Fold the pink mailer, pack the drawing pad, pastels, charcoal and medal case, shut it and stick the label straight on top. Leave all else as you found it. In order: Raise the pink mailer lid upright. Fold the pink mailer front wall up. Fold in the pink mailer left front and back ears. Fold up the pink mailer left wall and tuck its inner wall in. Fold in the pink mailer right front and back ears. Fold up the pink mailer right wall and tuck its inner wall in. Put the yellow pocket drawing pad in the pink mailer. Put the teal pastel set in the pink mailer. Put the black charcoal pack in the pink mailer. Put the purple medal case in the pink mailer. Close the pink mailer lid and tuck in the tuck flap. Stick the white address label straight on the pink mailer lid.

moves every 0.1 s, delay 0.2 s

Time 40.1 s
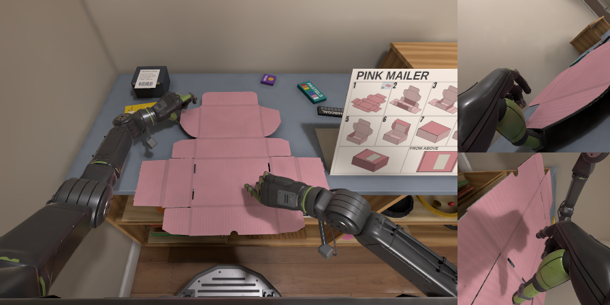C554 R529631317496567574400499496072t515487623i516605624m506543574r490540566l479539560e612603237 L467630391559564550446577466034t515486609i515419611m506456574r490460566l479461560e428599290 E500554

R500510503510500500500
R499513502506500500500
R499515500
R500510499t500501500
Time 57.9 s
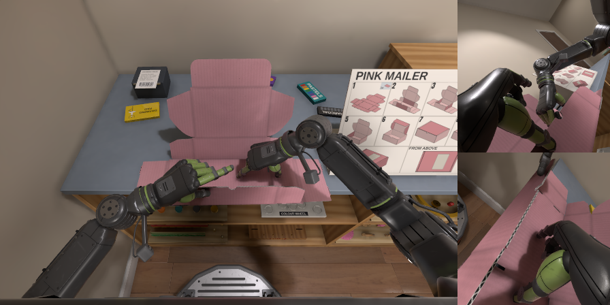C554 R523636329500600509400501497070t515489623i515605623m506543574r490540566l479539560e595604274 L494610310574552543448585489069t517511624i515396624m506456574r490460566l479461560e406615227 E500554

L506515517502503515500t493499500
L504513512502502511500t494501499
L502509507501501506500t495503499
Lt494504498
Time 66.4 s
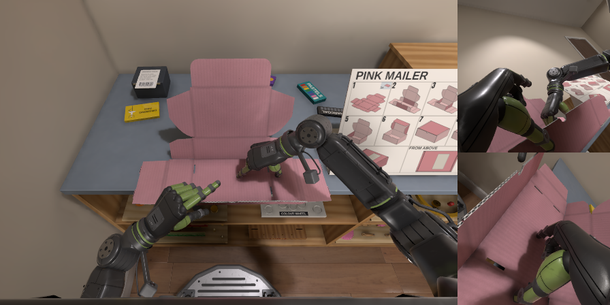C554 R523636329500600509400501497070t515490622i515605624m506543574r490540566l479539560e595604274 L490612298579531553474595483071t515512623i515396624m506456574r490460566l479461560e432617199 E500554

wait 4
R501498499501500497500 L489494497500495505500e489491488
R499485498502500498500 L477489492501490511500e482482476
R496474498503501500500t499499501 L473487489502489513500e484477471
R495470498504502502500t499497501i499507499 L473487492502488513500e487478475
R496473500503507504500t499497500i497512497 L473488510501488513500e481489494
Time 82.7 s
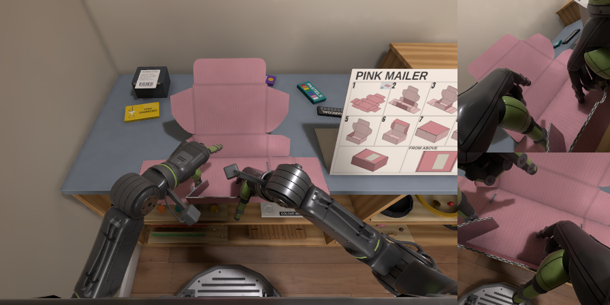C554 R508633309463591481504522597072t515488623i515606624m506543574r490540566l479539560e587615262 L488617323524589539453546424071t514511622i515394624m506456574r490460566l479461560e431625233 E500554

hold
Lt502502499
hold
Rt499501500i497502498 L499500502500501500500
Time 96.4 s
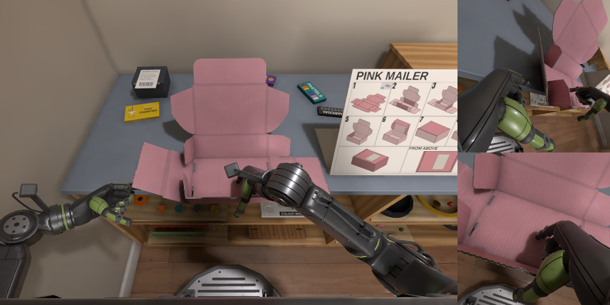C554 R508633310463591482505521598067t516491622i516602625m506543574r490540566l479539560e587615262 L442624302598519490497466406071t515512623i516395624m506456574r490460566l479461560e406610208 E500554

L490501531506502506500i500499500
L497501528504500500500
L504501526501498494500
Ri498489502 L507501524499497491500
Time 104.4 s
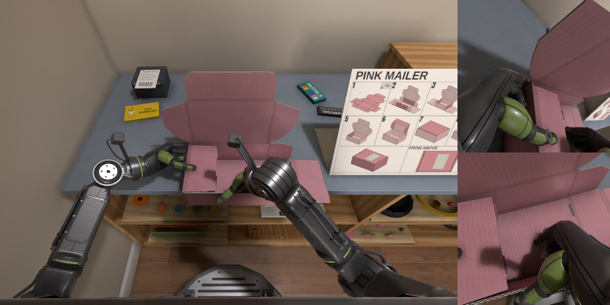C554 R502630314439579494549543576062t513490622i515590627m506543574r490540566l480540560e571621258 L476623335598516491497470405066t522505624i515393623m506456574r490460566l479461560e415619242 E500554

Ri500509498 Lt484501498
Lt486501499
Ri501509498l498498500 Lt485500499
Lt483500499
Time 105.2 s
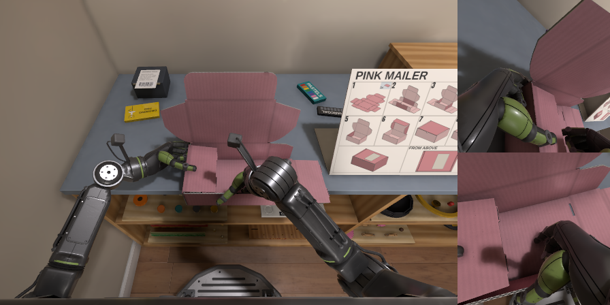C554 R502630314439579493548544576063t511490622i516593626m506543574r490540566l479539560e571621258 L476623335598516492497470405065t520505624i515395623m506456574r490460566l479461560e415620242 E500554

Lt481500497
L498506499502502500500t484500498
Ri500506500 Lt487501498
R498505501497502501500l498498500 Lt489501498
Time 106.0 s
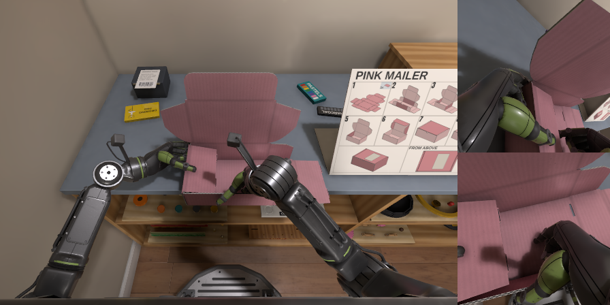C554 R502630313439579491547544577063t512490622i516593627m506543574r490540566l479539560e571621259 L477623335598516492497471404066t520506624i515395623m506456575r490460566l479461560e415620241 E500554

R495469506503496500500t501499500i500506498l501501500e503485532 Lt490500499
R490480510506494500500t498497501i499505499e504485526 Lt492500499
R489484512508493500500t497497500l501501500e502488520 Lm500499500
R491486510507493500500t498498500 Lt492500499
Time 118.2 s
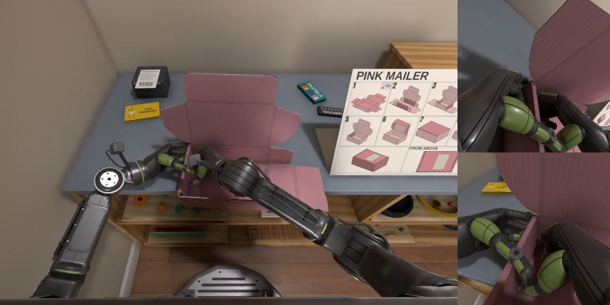C554 R475633330439579501500499600049t514504624i512592625m506544573r490541565l479539559e570616270 L476624334598518497501477403078t526519620i515395623m507457574r490460566l479461560e417620237 E500554

R499499498t501497500i503501501 L505498499489501499500t480495499m499500503
R498499498i504501501 L505496501487501498500t481495499
R492499499t500499500 L499496501491501498500
R485499499500498501500i505499501e491498507 L492497500497500499500
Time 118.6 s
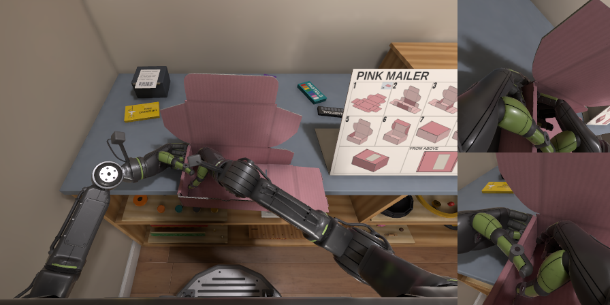C554 R475633329439579501500500600055t515500624i512595625m506544574r490541565l479539559e570616270 L477623334599516495501460408078t511518619i515395623m506456574r490460566l479461560e415619240 E500554

R476498499500496500500t500501500 L483498499501499499500t496497500m500501503
R469498499500495500500i505498501 L475499498501499500500t499498500
R464498499500496501500t501501500i505497501 L471500497501498500500t501499500
R464498498500496501500t502501500i505497501 L471499497501498499500t503500501
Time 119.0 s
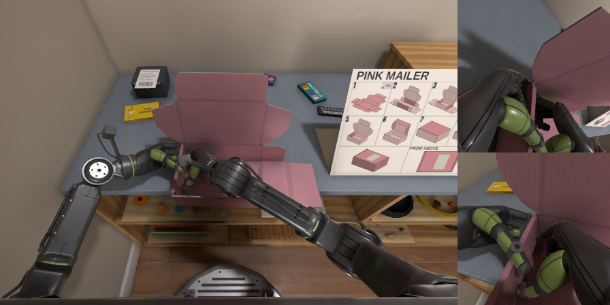C554 R468633329439579499498500600056t514499624i513596625m506544574r490541565l479539559e566616272 L470622335599515496503455411074t503515619i515395623m506457574r490460566l479461560e411617241 E500554

R471497498500496501500 L479499498t503500501
R480497498t503498500i505501501 L487500499500500500500t507499503
R490498497 L494500499499500500500t507498503m500499502
R498498496t502497501i504501501 L498499499499500499500
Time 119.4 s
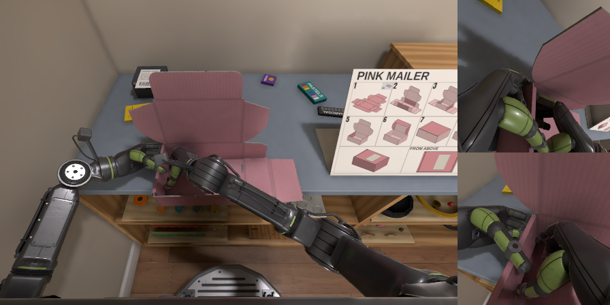C554 R457633329439579497495500600055t514499624i515595625m506544574r490541565l479539559e556615274 L457622335599515499506456411073t507514620i515395623m506458575r490460566l479461560e407615237 E500554

R503498496501498501500i504501501 L500498499498500499500t504499501
R505497498t500499500i503500500 L499498500m500499501
R507494496500502499500i501499500 L497497502497501500500
R510490493500505497500t499499500i501501500 L494497504496502499500
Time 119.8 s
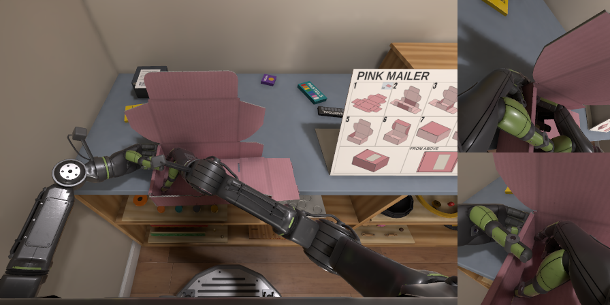C554 R456633328439579497494500600060t516496625i518598626m506544574r490541565l479539559e555615274 L455622335599514499506453412071t514512623i515395623m506457576r490460566l479461560e405614237 E500554

R517480493500504497500t499499500i497502500e507499502 L484496506496505499500m500500499
R525469495t499496500i496505499e515495508 L474494508497507500500
R529463496e518494509 L474492505498505500500m500500499
R529461496500500500500t500495499i499504499e516493510 L480492499
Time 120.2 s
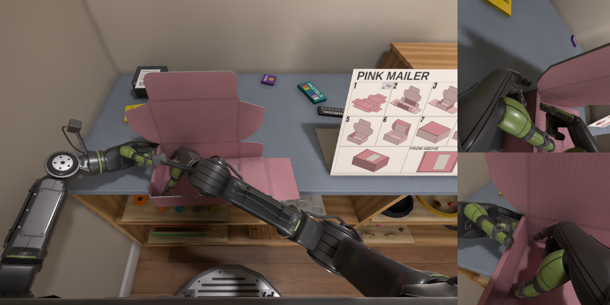C554 R462626326441581500499500600062t515495625i517599626m506544574r490541565l479539559e557616274 L450621337599513493501448414072t515512623i515395623m506456575r490460566l479461560e403612242 E500554

R528460495t501496499i500504499e513491511 L490494497499501500500
R526461494t500496499e511491512
R517476496
R507491499
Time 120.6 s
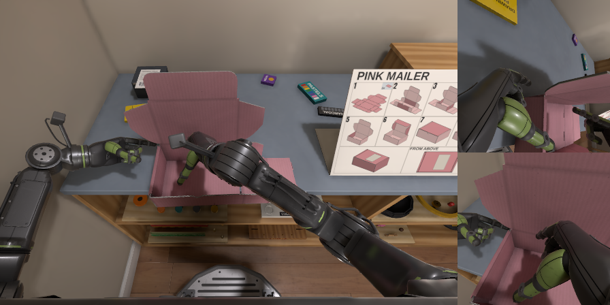C554 R474609324441581500499500600070t515489623i515605624m506544574r490541565l479539559e564613278 L442618337599512489498446416072t515512623i515395623m506456575r490460566l479461560e399609245 E500554

hold
hold
hold
hold
hold
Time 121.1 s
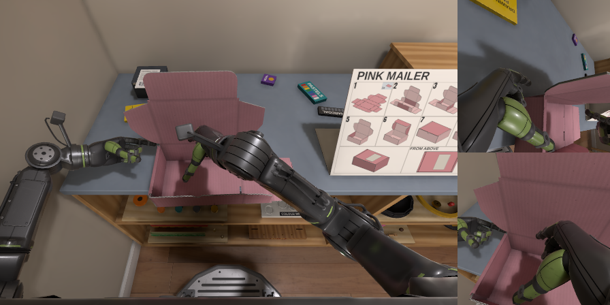C554 R477605323441581500499500600072t515487623i515604624m506544574r490541565l479539559e566611280 L442618337599512489498446416072t515512623i515395623m506456575r490460566l479461560e399608245 E500554

L501498498
hold
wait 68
Le511508501
Le522515504
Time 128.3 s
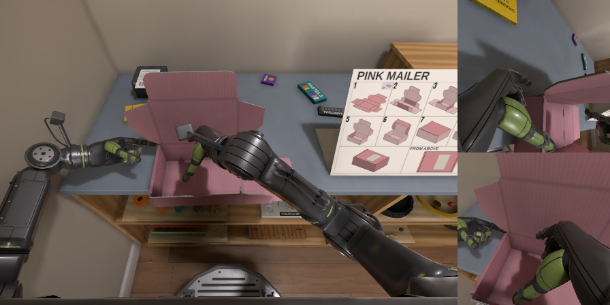C554 R477605323441581500499500600072t515487623i515604624m506544574r490541565l479539559e566611280 L442618337599512489498446416072t515512623i515395623m506456575r490460566l479461560e399608245 E500554

Le527516506
R501499499 Le527515508
Le528514509
Le523510508
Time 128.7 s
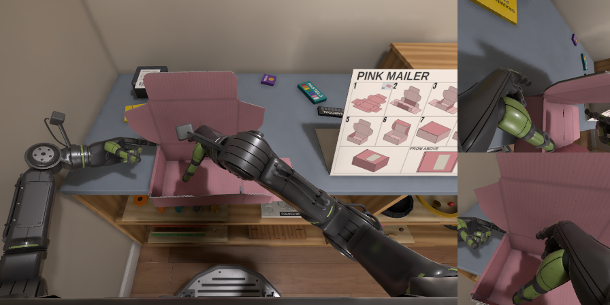C554 R477605323441581500499500600072t515487623i515604624m506544574r490541565l479539559e566611280 L442618337599512489498447416072t515512623i515395623m506456575r490460566l479461560e406614246 E500554

hold
hold
hold
hold
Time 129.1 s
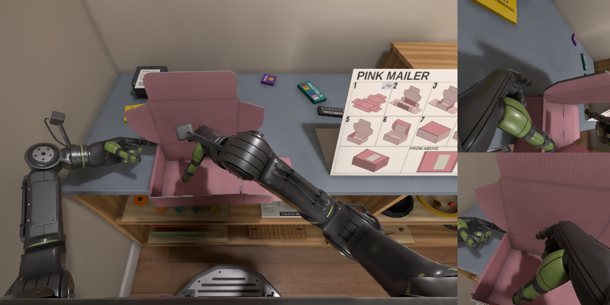C554 R477605323441581500499500600072t515487623i515604624m506544574r490541565l479539559e565611280 L442618336599512489498446416072t515512623i515395623m506456575r490460566l479461560e415618249 E500554

hold
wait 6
R520495496496495497500e520489510 L500495487501500502500
R540491493491489493500e540477518 L499492475503501503500
R548489492489487492500e543474515 L499490470503501504500
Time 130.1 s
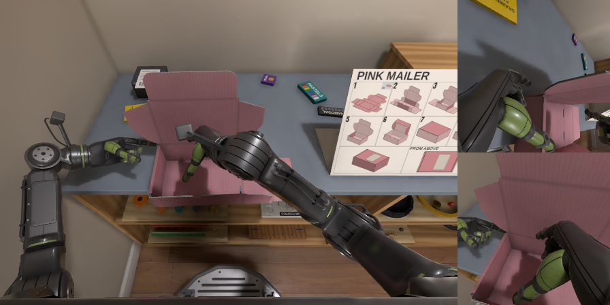C554 R477605323442581498498501600072t515487623i515604624m506544574r490541566l479539559e566611280 L442618336599513489498447415072t515512623i515395623m506456575r490460566l479461560e415618249 E500554

R547489493489487492500 L499489471503502504500
R546490493489487492500 L502486478503503507500
R546490494489486492500 L505483485503504511500
R545490495489486492500 L506481488502504512500
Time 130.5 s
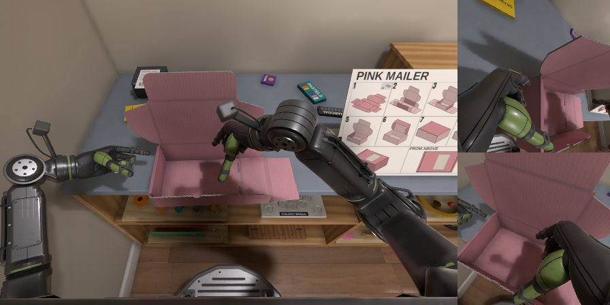C554 R498602319454585476481517597072t515487623i515604624m506544574r490541566l479539559e582602285 L441614324597520488500450413072t515512623i515395623m506456575r490460566l479461560e413618239 E500554

R545492497490487492500e530475502 L507481488502504512500e490495502
R546499504500487496500e539478490 L507480488503504513500
R546508512510488500500e541488474 L508481488503504513500
R546512516514488502500 L513483490503504514500
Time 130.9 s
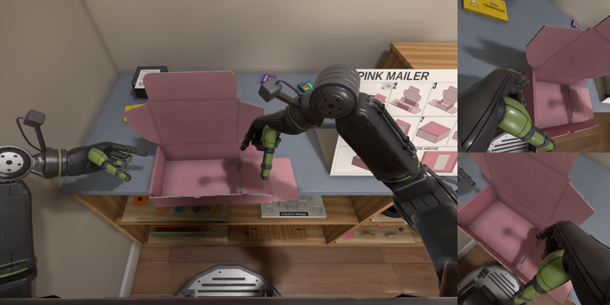C554 R518598317471585457465533588072t515487623i515604624m506544574r490541566l479539559e595592286 L444607318591538484504454411072t515512623i515395623m506456575r490460566l479461560e409616238 E500554

R546512518515488503500 L518485492503505515500
R545512519515488503500 L519487493503505515500
R540514520515488502500 L519488493503505515500e483485519
R519524522514488499500 L519488493503505515500e477478521
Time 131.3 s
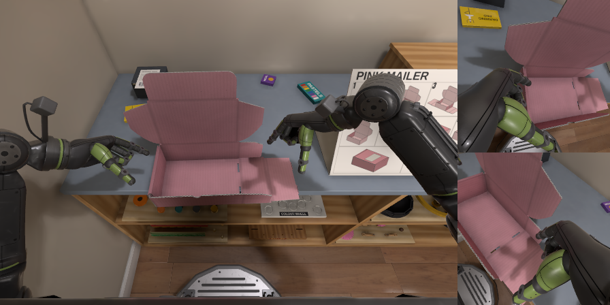C554 R538604326474592470448513584072t515487623i515604624m506544574r490541566l479539559e611589273 L449601314579559481508459409072t515512623i515395623m506456575r490460566l479461560e403612242 E500554

R498535524513488497500 L520491493503504516500e477474524
R487540525512487496500 L526505495503504516500e488480526
R487537522512488497500 L534520497504505517500
R492522513508492498500 L538526498504506517500
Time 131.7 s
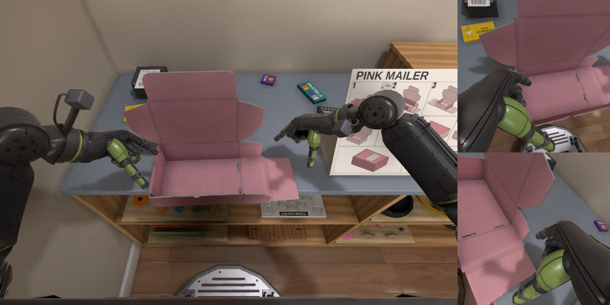C554 R544617337480597485433498574072t515487623i515604624m506544574r490541566l479539559e614591267 L458598311560577479511466407072t515512623i515395623m506456575r490460566l479461560e394603252 E500554

R497507504 L537527497503505516500e519501531
L525529494502503510500e509501512
L513532491501501504500e502507490
L508533489
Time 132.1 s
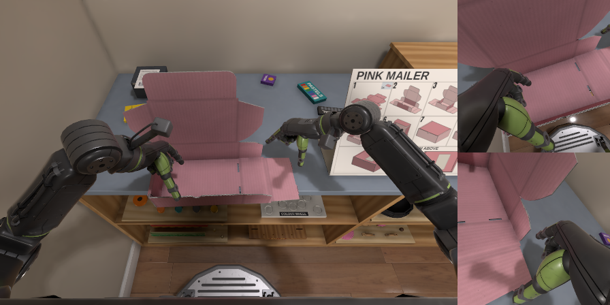C554 R542625342483598492426493567072t515487623i515604624m506544574r490541566l479539559e608595269 L472611310538590479511473404072t515512623i515395623m506456575r490460566l479461560e399602264 E500554

L506533491
L504532497
L501529502
L500522502
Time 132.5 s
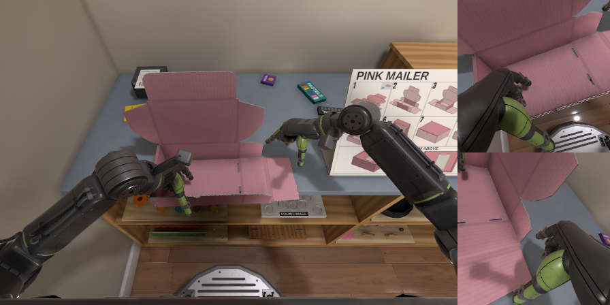C554 R542625342483598492426493567072t515487623i515604624m506544574r490541566l479539559e609595270 L476626307537591479511473404072t515512623i515395623m506456575r490460566l479461560e400606258 E500554

L499516500
L499512498
Li500498500
hold
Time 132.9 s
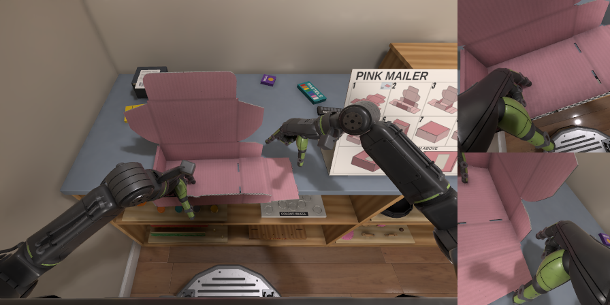C554 R542625342483598492426493567072t515487623i515604624m506544574r490541566l479539559e608595270 L476632309537591482511477403071t515513623i516396624m506456575r490460566l479461560e399607254 E500554

Li499497499
hold
Li499496498
R499500502
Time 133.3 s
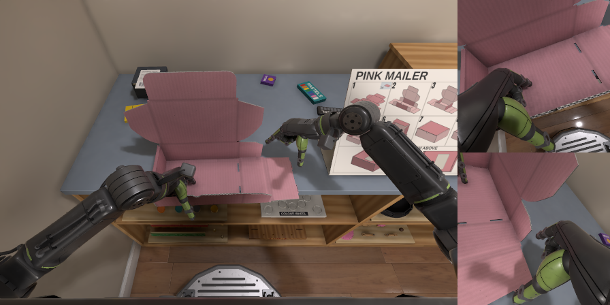C554 R542625342483598492426493567072t515487623i515604624m506544574r490541566l479539559e608595270 L476633309537591484511478403071t515513623i516397625m506456575r490460566l479461560e399608253 E500554

R499501502
R499501502 Li498494497
Lt499499500
Li498493497
hold
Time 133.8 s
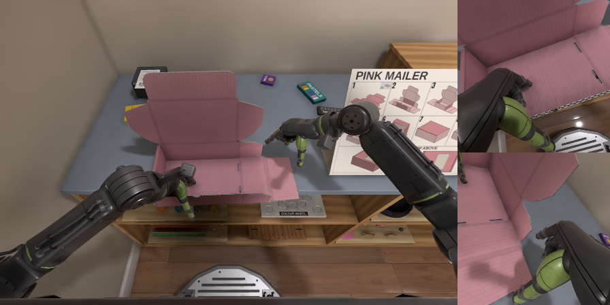C554 R541625342483598492426493567072t515487623i515604624m506544574r490541566l479539559e608595270 L476633309537591484511478403071t515513623i516397625m506456575r490460566l479461560e399608253 E500554

Li498492497
Lt501500500
Li499492497
hold
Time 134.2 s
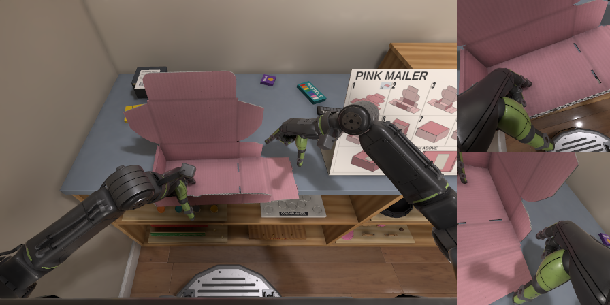C554 R541625343483598492426493567072t515487623i515604624m506544574r490541566l479539559e608595271 L476633309537591484511478403071t515512623i515396624m506456575r490460566l479461560e399608253 E500554

hold
Li499493497
Li499492497
hold
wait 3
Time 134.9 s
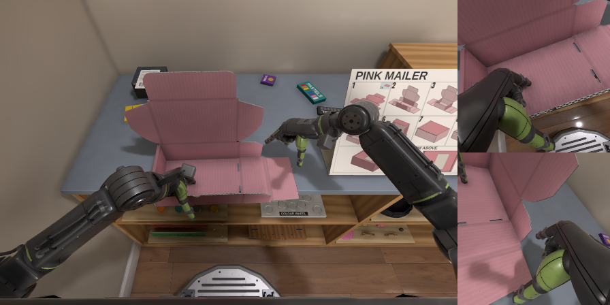C554 R541625343483598492426493567072t515487623i515604624m506544574r490541566l479539559e608595271 L476633309537591484511478403071t515512623i515395624m506456575r490460566l479461560e399608253 E500554

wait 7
Li500492496
hold
hold
hold
Li499491496
hold
hold
hold
hold
Li499490496
hold
Li499491496
hold
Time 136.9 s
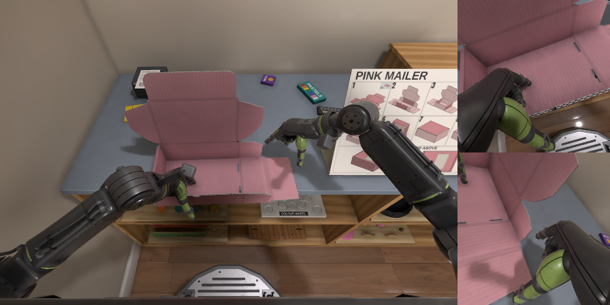C554 R541625343483598492426493567072t515487623i515604624m506544574r490541566l479539559e608595271 L476633309537591484511478403071t515512623i515394624m506456575r490460566l479461560e399608253 E500554

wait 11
Li499492496
hold
Li499493497
Li499495498
Li499497499
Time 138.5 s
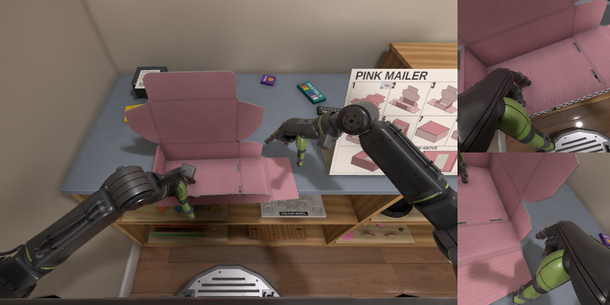C554 R541625343483598492426493567072t515487623i515604624m506544574r490541566l479539559e608595271 L476633309537591484511478403071t516512623i515394623m506456575r490460566l479461560e399608253 E500554

Li499499499
Li499500500
Li499501500
Li499503501
Li499504501
Li499505502
Li499506502
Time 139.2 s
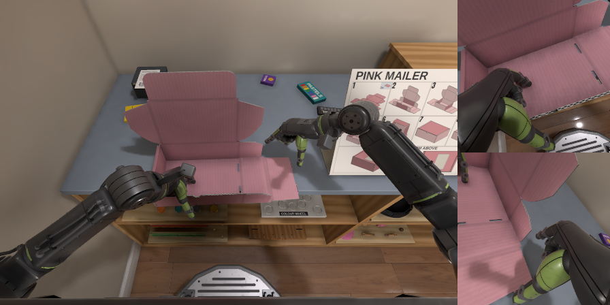C554 R541625342483598492426493567072t515487623i515604624m506544574r490541566l479539559e608595270 L476633309537591484512478403070t516512623i516397624m506456575r490460566l479461560e399608253 E500554

Li499507502
Li499508502
Li499508502
Li499509502
hold
Lt499501500
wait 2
Lt500498500
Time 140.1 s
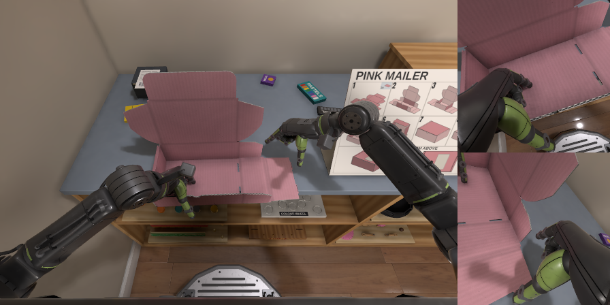C554 R541625342483598492426493567072t515487623i515604624m506544574r490541566l479539559e608595270 L476633310537592484512479403070t515513623i516399625m506456575r490460566l479461560e399608253 E500554

Li498509502
hold
Lt500499500
Lt500500501
Li498508501
Li498507501
hold
